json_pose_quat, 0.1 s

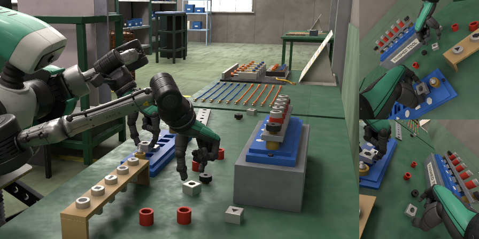R 697 -149 54, -1 0 -100, 44 90 -1, 27, tips 14 18 124, 15 76 125, 6 43 74, -10 40 66, -22 39 59. L 535 -15 64, -1 -1 -100, -100 3 1, 14, tips 15 -27 124, 16 -66 125, 6 -45 63, -10 -43 56, -22 -42 51. Base. Camera 913 -1015 410, -26 93 -26, 96 28 0
{"right": {"position": [0.697, -0.149, 0.054], "rotation": [0.005, -0.227, -0.974, 0.002], "gripper": 0.027, "thumb": [0.014, 0.018, 0.124], "index": [0.015, 0.076, 0.125], "middle": [0.006, 0.043, 0.074], "ring": [-0.010, 0.040, 0.066], "little": [-0.022, 0.039, 0.059]}, "left": {"position": [0.535, -0.015, 0.064], "rotation": [0.005, 0.696, -0.718, -0.001], "gripper": 0.014, "thumb": [0.015, -0.027, 0.124], "index": [0.016, -0.066, 0.125], "middle": [0.006, -0.045, 0.063], "ring": [-0.010, -0.043, 0.056], "little": [-0.022, -0.042, 0.051]}, "base": [0.000, 0.000, 0.000]}

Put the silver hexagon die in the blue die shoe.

{"right": {"position": [0.696, -0.149, 0.053], "gripper": 0.028, "thumb": [0.015, 0.018, 0.124], "index": [0.015, 0.075, 0.125], "little": [-0.021, 0.040, 0.059]}, "left": {"position": [0.534, -0.014, 0.058], "rotation": [0.006, 0.697, -0.717, 0.000], "gripper": 0.000, "thumb": [0.017, -0.043, 0.120], "index": [0.017, -0.051, 0.120], "ring": [-0.010, -0.042, 0.056], "little": [-0.021, -0.042, 0.051]}}
